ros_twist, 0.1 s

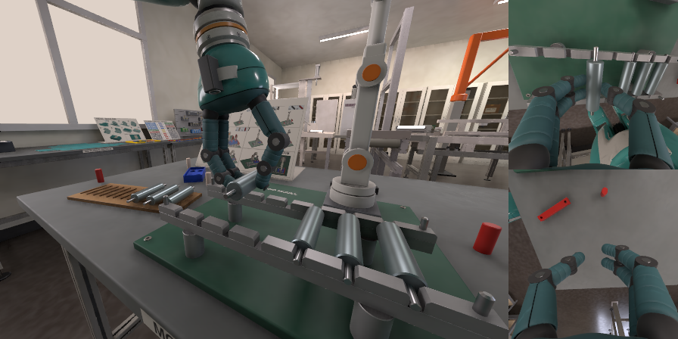R 301 -402 193, 0 0 -100, 86 -51 0, 24, tips 0 -21 145, 12 20 146, -12 19 146. L 399 -3 94, -11 -18 -98, -47 -86 21, 16, tips 0 17 144, 12 -16 146, -12 -16 146. Base. Head -2 15. Camera 191 -3 162, 97 -3 -26, -3 -100 0

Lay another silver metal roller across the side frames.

right_twist: {linear: {x: 0.000, y: 0.000, z: 0.000}, angular: {x: 0.00, y: 0.00, z: 0.00}}
right_gripper: {position: 0.024}
right_thumb: {thumb_x: 0.000, thumb_y: 0.000, thumb_z: 0.000}
right_index: {index_x: 0.000, index_y: 0.000, index_z: 0.000}
right_middle: {middle_x: 0.000, middle_y: 0.000, middle_z: 0.000}
left_twist: {linear: {x: -0.064, y: -0.089, z: -0.054}, angular: {x: -0.07, y: 0.05, z: -0.06}}
left_gripper: {position: 0.001}
left_thumb: {thumb_x: 0.000, thumb_y: 0.000, thumb_z: 0.000}
left_index: {index_x: 0.000, index_y: 0.000, index_z: 0.000}
left_middle: {middle_x: 0.000, middle_y: 0.000, middle_z: 0.000}
cmd_vel: {linear: {x: 0.000, y: 0.000}, angular: {z: 0.00}}
head: {pan: 0.00, tilt: 0.00}
